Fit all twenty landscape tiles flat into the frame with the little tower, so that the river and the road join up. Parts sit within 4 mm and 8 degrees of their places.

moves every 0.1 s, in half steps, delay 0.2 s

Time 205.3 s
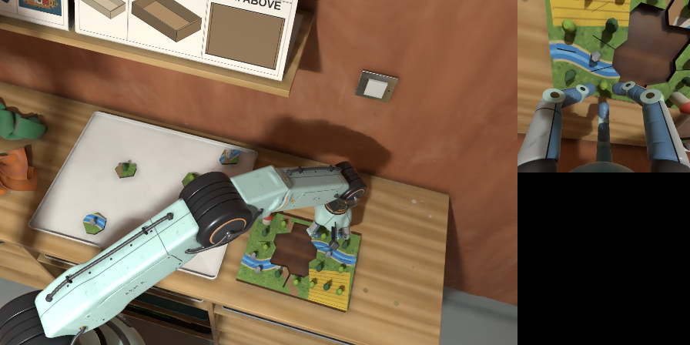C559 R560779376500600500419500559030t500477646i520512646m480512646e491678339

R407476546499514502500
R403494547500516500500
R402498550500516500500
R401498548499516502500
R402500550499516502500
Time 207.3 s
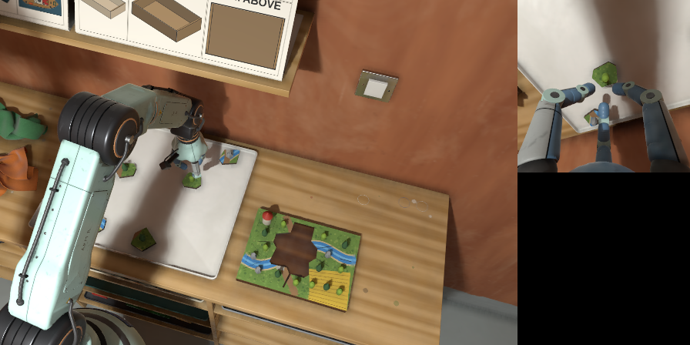C559 R469781422501600500464500593030t500477646i520512646m480512646e444659364

hold
hold
hold
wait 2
R499516496
R500532492
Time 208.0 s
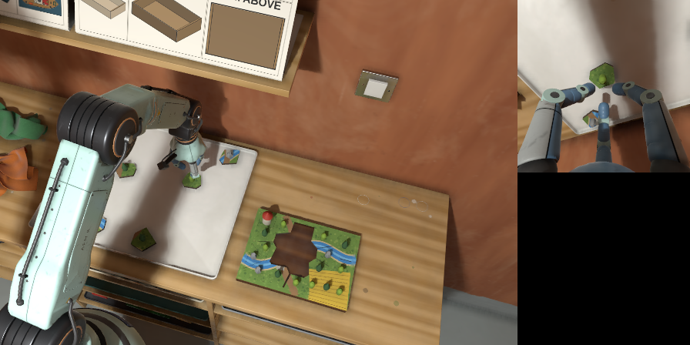C559 R469782422500600500464500593030t500477646i520512646m480512646e444659364

R500542494
R499542498
R500534500
R500524500
R499514498
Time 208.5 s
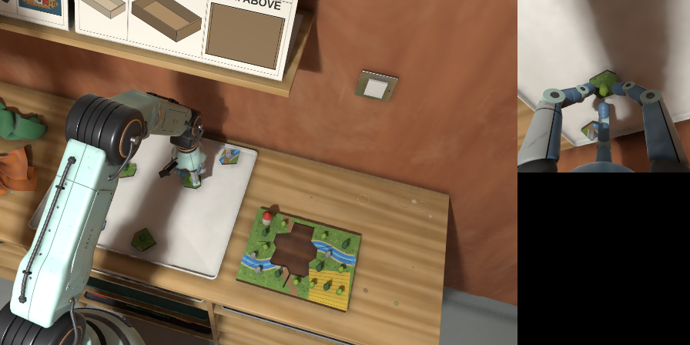C559 R469791421500600500464500593030t500477646i520512646m480512646e446664368

hold
hold
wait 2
Rt500504500i497498500m503498500
hold
Ri496498500m503498500
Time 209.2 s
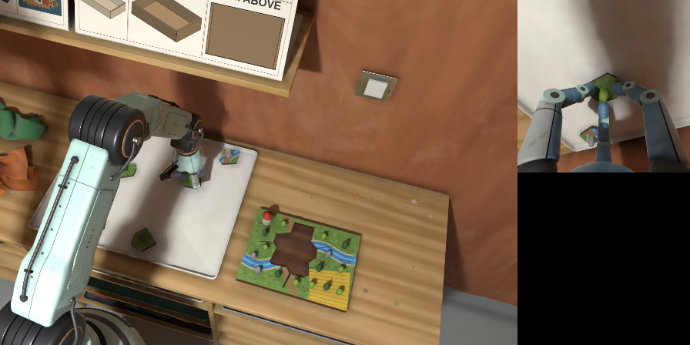C559 R469793421500600500464500593029t500478646i519512646m481511646e446665368

Rt500504500i496498500m503498500
Ri496498500m503498500
Rt500504500i496497500m503498500
Rt500504500i496497500m504498500
Rt500504500i496497500
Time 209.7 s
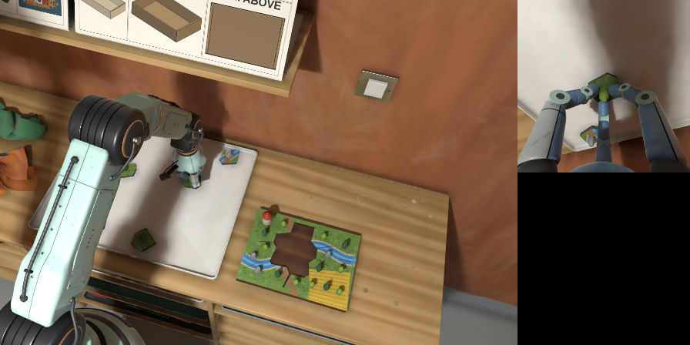C559 R469793421500600500464500593016t500484646i514508646m485508646e446665368

Rt500499500i500499500m504498500
Rt500504498i494496497m505497497
Rt500512494i484491490m514492491
Rt500519490i477487484m521488485
Rt500515492i482490488m516490489
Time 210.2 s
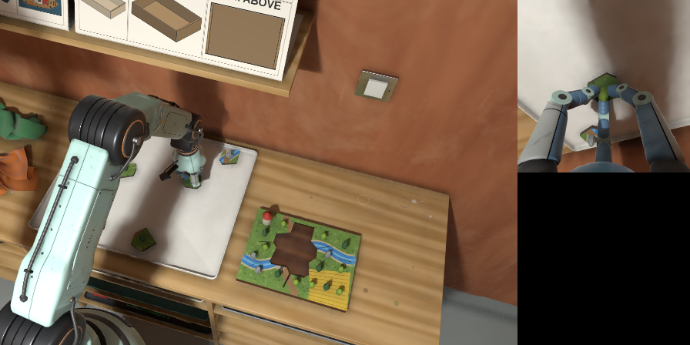C559 R469793421500600500464500593011t500486646i512506646m488507646e446665368

Rt500514493
Rm516490490
hold
hold
R501482502499502502500
R501464502
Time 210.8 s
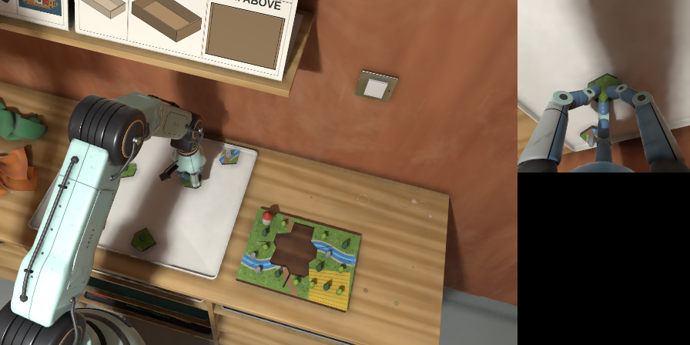C559 R469793421500600500464500593010t500487646i511507646m489507645e446665368

R501442498500502500500
R506430492
R529430476500504500500
R552442455
R568466440
